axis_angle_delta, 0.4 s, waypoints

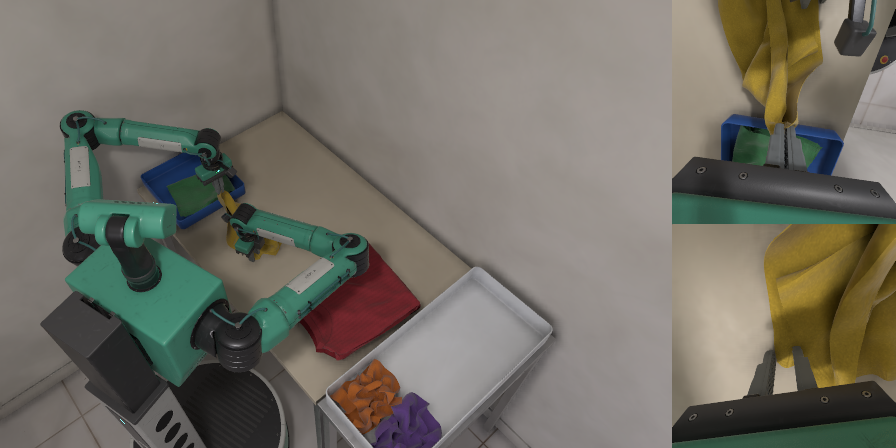R 452 48 13, 4 1 -100, 99 13 4, 23. L 528 228 162, 0 0 -100, -95 31 0, 2. Base. Camera -297 -754 1543, 52 33 -79, 53 -85 0

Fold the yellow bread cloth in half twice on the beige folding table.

right position: 0.5 0.0 -0.8; rotation: -0.56 0.83 -0.01 0.5; gripper: 1.6
left position: 0.1 0.0 0.0; rotation: -0.06 0.47 0.88 0.1; gripper: 0.0
base: 0.0 0.0 0.0
